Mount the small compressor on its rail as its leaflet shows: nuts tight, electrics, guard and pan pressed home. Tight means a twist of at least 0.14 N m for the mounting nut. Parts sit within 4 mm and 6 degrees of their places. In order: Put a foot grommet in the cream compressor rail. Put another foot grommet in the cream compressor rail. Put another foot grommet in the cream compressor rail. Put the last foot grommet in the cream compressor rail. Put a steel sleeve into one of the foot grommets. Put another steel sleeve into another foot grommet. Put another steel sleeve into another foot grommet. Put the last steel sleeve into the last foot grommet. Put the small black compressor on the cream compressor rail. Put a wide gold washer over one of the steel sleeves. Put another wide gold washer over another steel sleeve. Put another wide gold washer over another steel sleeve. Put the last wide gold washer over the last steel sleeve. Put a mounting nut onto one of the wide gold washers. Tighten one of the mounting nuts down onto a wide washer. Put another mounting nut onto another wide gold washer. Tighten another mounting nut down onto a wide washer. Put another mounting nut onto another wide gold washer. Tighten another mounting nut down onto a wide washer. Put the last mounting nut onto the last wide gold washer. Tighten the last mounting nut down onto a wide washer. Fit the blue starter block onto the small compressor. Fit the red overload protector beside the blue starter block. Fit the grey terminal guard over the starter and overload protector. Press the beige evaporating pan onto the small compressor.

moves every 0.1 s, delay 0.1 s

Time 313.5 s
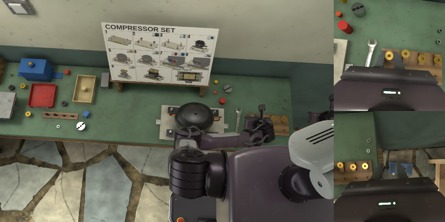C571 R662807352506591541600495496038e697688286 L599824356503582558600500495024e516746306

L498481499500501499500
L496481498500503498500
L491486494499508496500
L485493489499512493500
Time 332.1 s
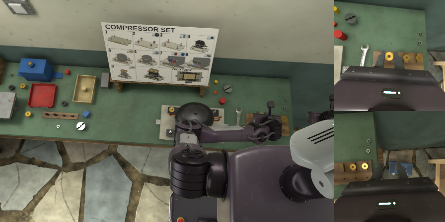C571 R663807352506591541600495496038e697688286 L606814355513581558599494486024e516742311

L464486478498509493500e444495494
L464488477498508495500e449493489
L464489476498507495500e451489489
L464490476497506496500
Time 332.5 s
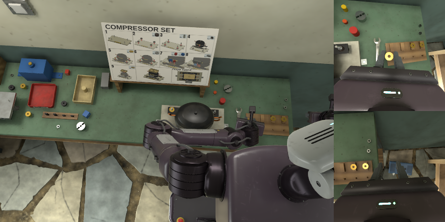C571 R662807352506591541600495496038e697688286 L588807344530580552594483472024e485738308

L463490477497506496500
L462490477496505496500
L461491477496504497500
L461492477497504498500
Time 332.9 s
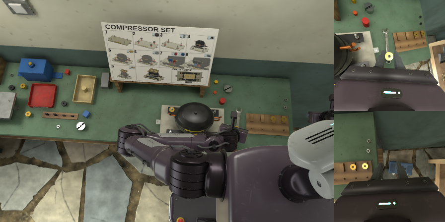C571 R662807352506591541600495496038e697688286 L571802334538581545591476466024e465729302

L461492477497504498500
R496500499 L461493478496503499500
R492502500501500500500 L461495479496503500500
R488504500e498508504 L459497481497503500500
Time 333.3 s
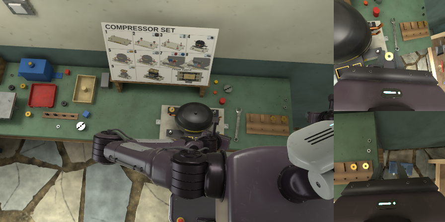C571 R661807352506591541600495496038e696688287 L554799325541583538589473462024e450715293

R485505500502500501500 L458498483498502501500
R481505501503500501500 L457500485498502502500
R478506502503500501500 L456502489499502503500
R477507501503500501500 L455505495501501504500
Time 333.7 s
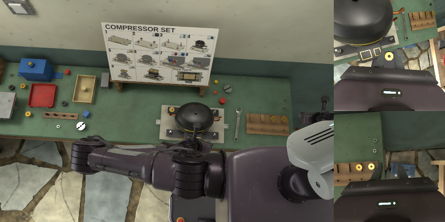C571 R654810353505590544600497495038e695692289 L537799319541584535588474460024e443703286

R477507500503500501496 L455508500502501505500
R477507500503500501500 L456510506503501506500
R477506501503500501500 L458512513505500507500
R478507500503500501506 L462513521508499507500
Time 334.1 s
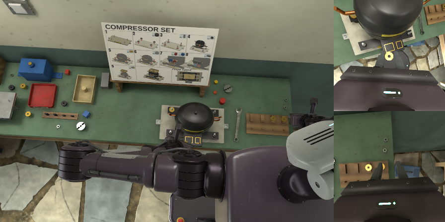C571 R642814353504588548600498495035e691698296 L515804321533586538590484458024e439690279

R480508500503500501500 L468513528510498507500
R487511499 L478511529510497506500
R495513500 L487509526509497505500
R500512499 L494510516505498503500
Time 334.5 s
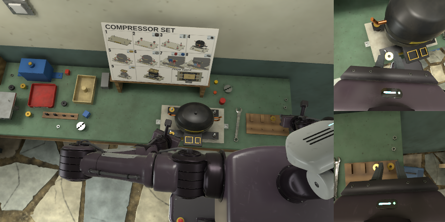C571 R636819354503586550600499495034e687702300 L504809334524582552592498460024e440694281

R501508499e495503506 L499511506
R501504498 L500507501
hold
hold
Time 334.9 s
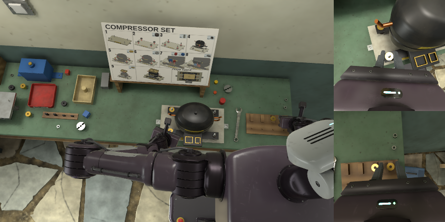C571 R636821354503586550600499495034e686703301 L504812336523582553592500461024e441697282

hold
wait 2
R502500500 L502500499
hold
hold
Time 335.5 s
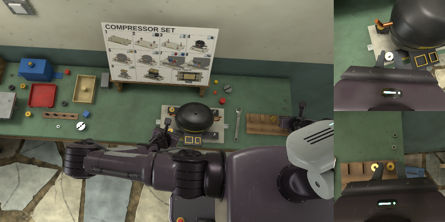C571 R637821354503586550600499495034e686703301 L504812336523582553592500461024e441698283

hold
R500500499 L501500500
R500501498
R500502498 L501501501
R501503499 L501502501
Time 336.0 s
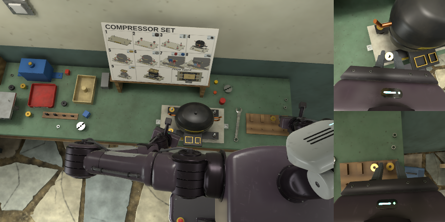C571 R637822354503586550600499495034e686704301 L504813336523582553592500461024e441698283

R501504499 L501503500
R500504499 L501503500
R500503499 L500502499
R500502499 L500502499
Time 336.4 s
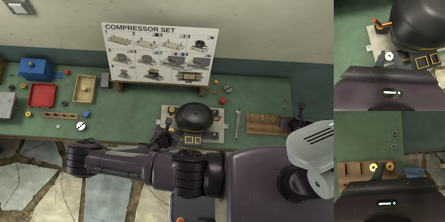C571 R637824354503586550600499495034e685704302 L505814337523582553592500461024e441699283

R500502499 L500502499
hold
R500500499
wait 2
R500500499500500500497 L499501499
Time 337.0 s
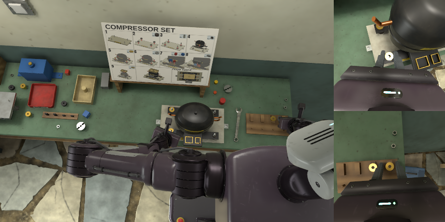C571 R637825354503586550600499495034e685705302 L504815337523582553592499461024e442700284

hold
hold
L499502499
hold
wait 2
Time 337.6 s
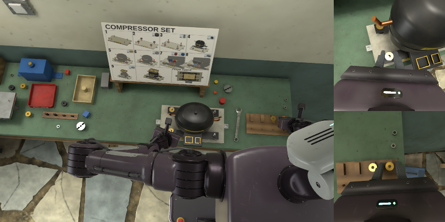C571 R637825353503586550600499495034e685705302 L504815337523582553592500461024e442700284

hold
R500499499500500500497
hold
R500499499500500500497
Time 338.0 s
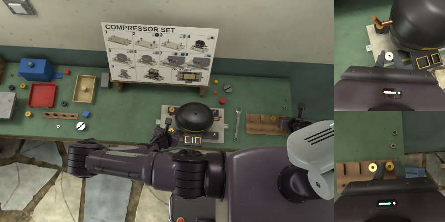C571 R637825353503586550600499495028e685705302 L504815337523582553592499461024e442700284

hold
R500499500500500500497
hold
hold
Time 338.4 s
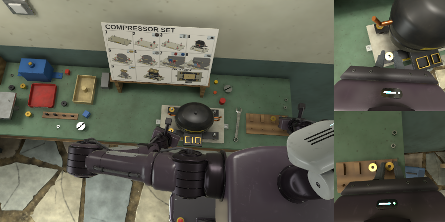C571 R637824354503587550600499495024e685705302 L504815337523582553592499461024e442700283

L499500498
L499499498
L499498499
hold
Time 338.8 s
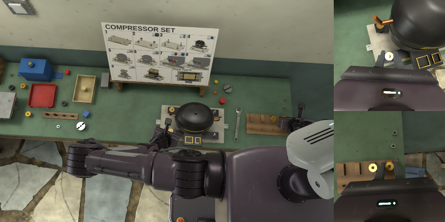C571 R637824354503587550600499495024e685705302 L504815337523582553592500461024e441699283

hold
L501499499
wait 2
L500500499
L500501499
hold
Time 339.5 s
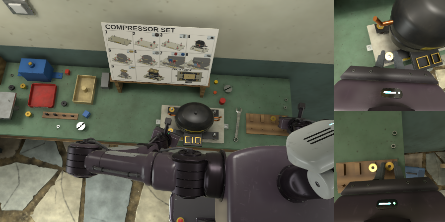C571 R637824354503587550600499495024e685705302 L504815337523582553592500461024e441699283

L500501499
L500502499
L500503499
L500503499
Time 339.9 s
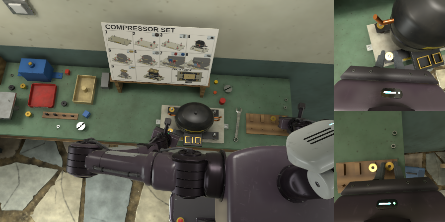C571 R637824354503587550600499495024e685705302 L504816337523582553592500461024e442700283

L501504498
L501504498
L500504499
L500504499
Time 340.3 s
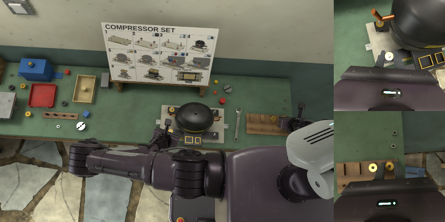C571 R637824354503587550600499495024e685705302 L504818337523582553592500461024e442702284

L500503499
hold
hold
hold
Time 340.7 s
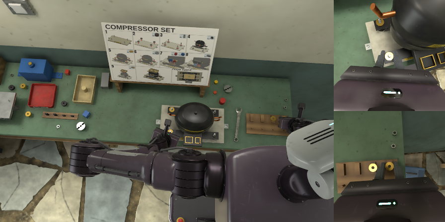C571 R637824354503587550600499495024e685705302 L504819337523582553592500461024e443702284

L501500499
L501500499500500500508
L500500499
hold
hold
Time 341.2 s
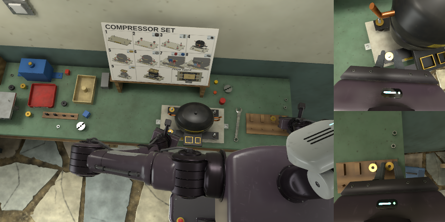C571 R637824354503587550600499495024e685705302 L504819337523582553592499461024e443703284

hold
hold
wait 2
R500493498 L500497498
R499487499 L499494496
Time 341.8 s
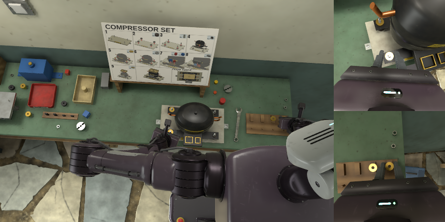C571 R637823353503587550600499495024e686704302 L504819337523582553592499461032e442702284

R496483500500499500500 L498492493
R492481500500496500500 L497489491
R484484502499491501500 L496486491
R476488505498487501500 L496483491501499500500
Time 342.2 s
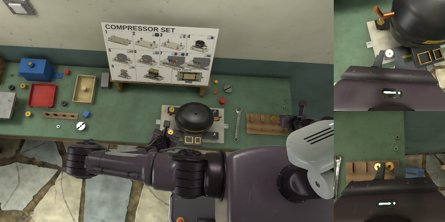C571 R633816354499587549600500502024e688701301 L502814333523582553592500461032e441698282

R473491506498485500500 L494482493501496500500
R475493505498484499500 L492481494500494500500
R476495503498484500500e492496515 L492481495500493500500
R477495503498484500500 L493482495500493500500
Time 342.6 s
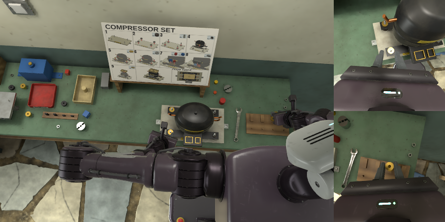C571 R621813357488588545596500526024e685699306 L499806331518582555595500469032e439691279

R478496503499484500500 L493484495500494500500
R478497504499485500500 L494486496500495500500
R479498503498485499500 L496490496500496500500
R479498504498484499500 L497493498500497500500
